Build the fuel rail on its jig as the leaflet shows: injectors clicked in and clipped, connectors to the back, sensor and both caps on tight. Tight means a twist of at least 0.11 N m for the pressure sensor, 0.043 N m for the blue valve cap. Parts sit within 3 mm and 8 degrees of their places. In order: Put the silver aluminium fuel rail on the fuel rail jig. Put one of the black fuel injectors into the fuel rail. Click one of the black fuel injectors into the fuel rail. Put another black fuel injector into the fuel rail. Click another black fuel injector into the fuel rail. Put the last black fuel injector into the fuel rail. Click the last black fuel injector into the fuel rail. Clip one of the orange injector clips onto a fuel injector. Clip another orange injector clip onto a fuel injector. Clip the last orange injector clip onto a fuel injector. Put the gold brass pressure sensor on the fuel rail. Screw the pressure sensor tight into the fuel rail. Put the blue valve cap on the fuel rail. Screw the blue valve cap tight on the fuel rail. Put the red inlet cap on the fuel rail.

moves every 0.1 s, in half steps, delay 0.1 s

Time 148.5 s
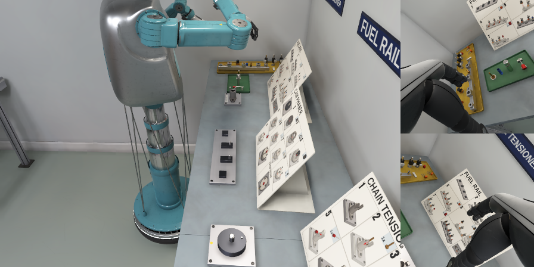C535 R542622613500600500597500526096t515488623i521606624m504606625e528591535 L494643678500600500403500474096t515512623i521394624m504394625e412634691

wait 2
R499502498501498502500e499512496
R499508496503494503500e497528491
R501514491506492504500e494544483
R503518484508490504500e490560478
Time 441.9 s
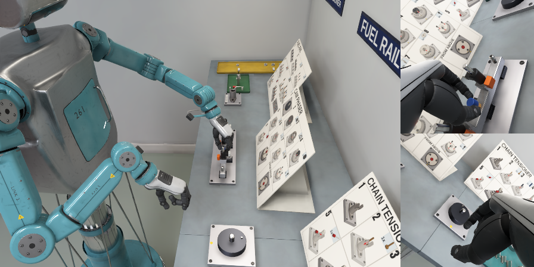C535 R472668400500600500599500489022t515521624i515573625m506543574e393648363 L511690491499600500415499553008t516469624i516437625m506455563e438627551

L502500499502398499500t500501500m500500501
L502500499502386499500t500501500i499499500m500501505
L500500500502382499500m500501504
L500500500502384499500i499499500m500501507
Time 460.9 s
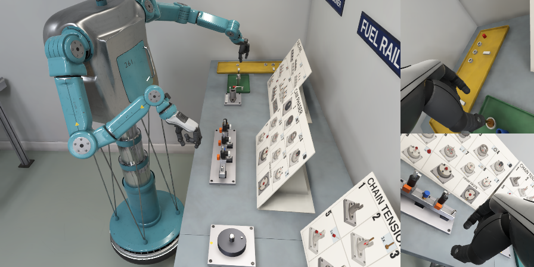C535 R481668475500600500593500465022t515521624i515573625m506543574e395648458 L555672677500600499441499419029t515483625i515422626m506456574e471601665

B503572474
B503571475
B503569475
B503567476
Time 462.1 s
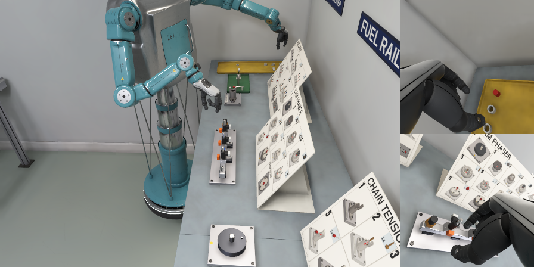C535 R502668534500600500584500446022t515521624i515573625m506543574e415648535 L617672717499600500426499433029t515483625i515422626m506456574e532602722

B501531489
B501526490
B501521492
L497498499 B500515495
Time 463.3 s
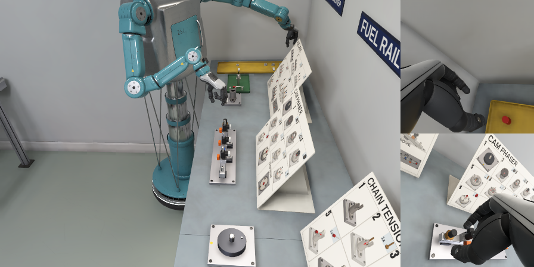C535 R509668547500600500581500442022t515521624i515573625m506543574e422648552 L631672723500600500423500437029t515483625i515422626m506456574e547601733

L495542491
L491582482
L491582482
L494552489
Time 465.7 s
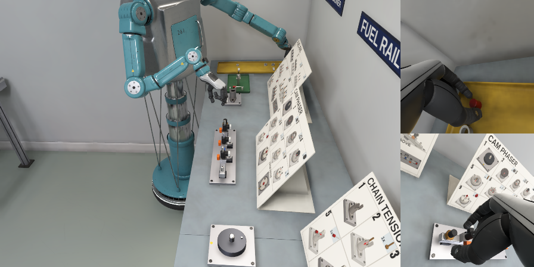C535 R509668547500600500581500442022t515521624i515573625m506543574e422648552 L630702720500600500423500436010t515471625i515436626m506456574e548620720

Lt500495500i501507500
L500500500t500494500i501507500
Lt500495498i500506498
Lt501490496i502511495m500500497
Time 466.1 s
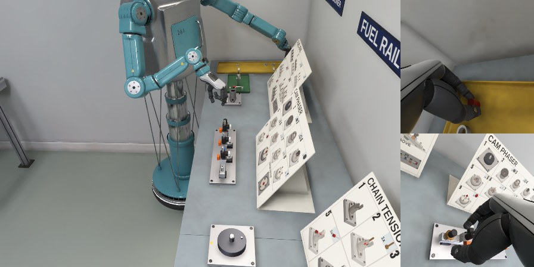C535 R509668547500600500581500442022t515521624i515573625m506543574e422648552 L630703720500600500423500436004t515468625i516440627m506456574e548620719

Lt501484494i502516493
Lt502483494i503515494m500500497
L500488500m500500497
L500468500m500500497
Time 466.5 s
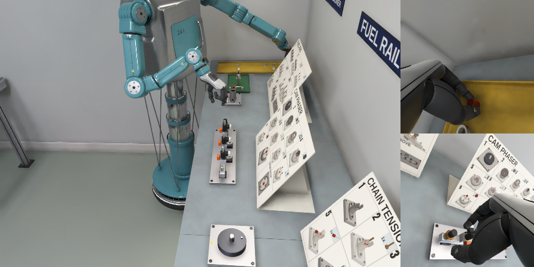C535 R509668547500600500581500442022t515521624i515573625m506543574e422648552 L630703720500600500423500436003t515467624i516442625m506456572e548620719

L501444502m500500497
L500424500m500500497
L494412494
L484410485501502502500m500500497e495436546
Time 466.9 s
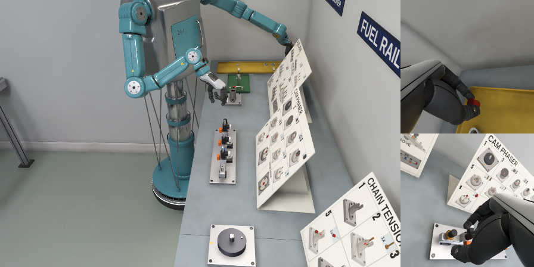C535 R509668547500600500581500442022t515521624i515573625m506543574e422648552 L630690720501600500423500436003t515467624i517442625m506456568e547611728

L465420468501504502500e495432544
L447434451500504500500m500500497
L431454437498504501500
L423470427499504503500t503484495m500499497
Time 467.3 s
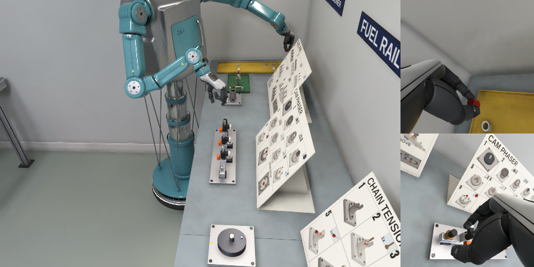C535 R509668547500600500581500442022t515521624i515573625m506543574e422649552 L622675712501600500422501438003t515467624i517442625m506456565e545599737

L419484423499504503500
L419494421499506503500
L416500419501506502500
L414502418501504502500
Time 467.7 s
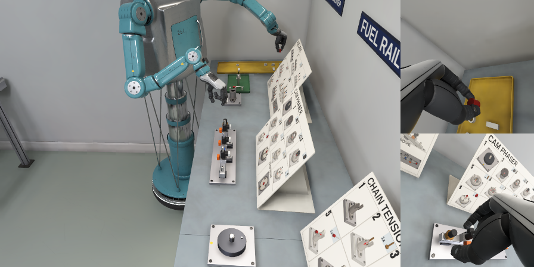C535 R509668547500600500581500442022t515521624i515573625m506543574e422649552 L607671698501600500420501440003t516467624i517442625m506455562e544597738

L416500418498504501500
L416500419498506501500
L417502421
L419502423501504502500
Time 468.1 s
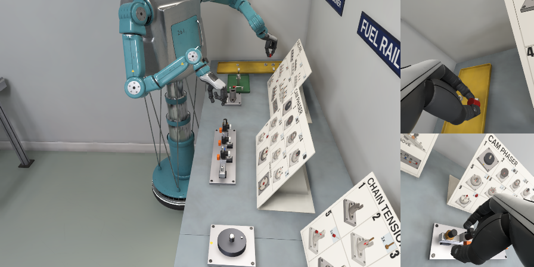C535 R509668547500600500581500442022t515521624i515573625m506543574e422649552 L587671679501600500417500444003t516467624i517442625m506455562e545609732

L430502436501504502500
L449502457500504500500
L468502482500504500500e500512489
L487502500
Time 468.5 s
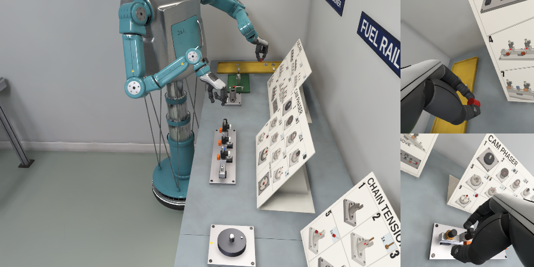C535 R509668547500600500581500442022t515521624i515573625m506543574e422649552 L574672668501600500416500446003t516467624i517442625m506455562e544618726

L498502507
L501502504
hold
Lt504484495
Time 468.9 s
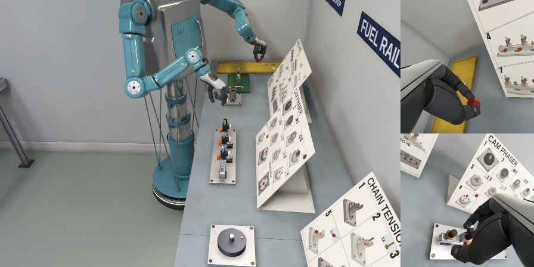C535 R509668547500600500581500442022t515521624i515573625m506543574e422649552 L573672668501600500415500447003t516467624i517442625m506455562e544617727

hold
hold
B501496497
B504488492
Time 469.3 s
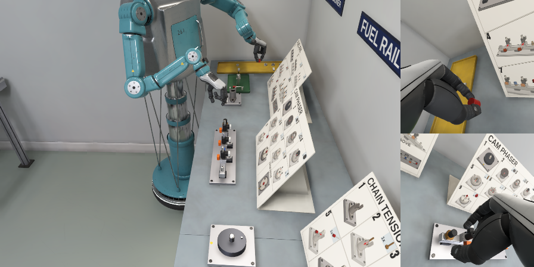C535 R509668547500600500581500442022t515521624i515573625m506543574e422649551 L574672668500600500415500447003t517467624i517442625m506455562e544617726

B507479487
B510471481
B512464476
B514458472
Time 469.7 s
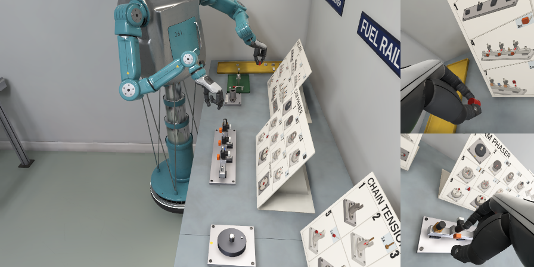C535 R503668536500600500579500439022t515521624i515573625m506543574e416649545 L572672656500600500413500450003t517467624i517442625m506455562e545617715

B515452468
B517446464
B518441460
B519438458
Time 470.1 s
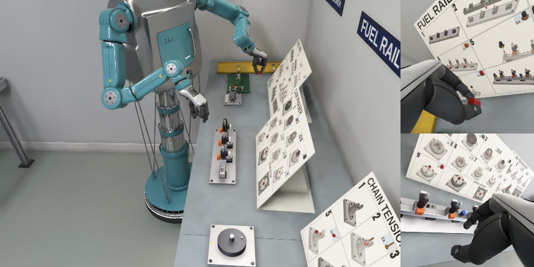C535 R483668508500600500572500430022t515521624i515573625m506543574e395649523 L565672618500600500408500460003t517467624i517442625m506455562e544617676

B520436457
B520434456
B520434456
B520435457
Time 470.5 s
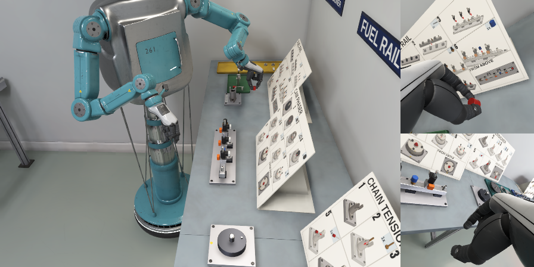C535 R454668476500600500562500422022t515521624i515573625m506543574e369649503 L551672575500600500404500473003t517467624i517442625m506455562e538617635

B519437458
B518439459
B518443462
B517448466
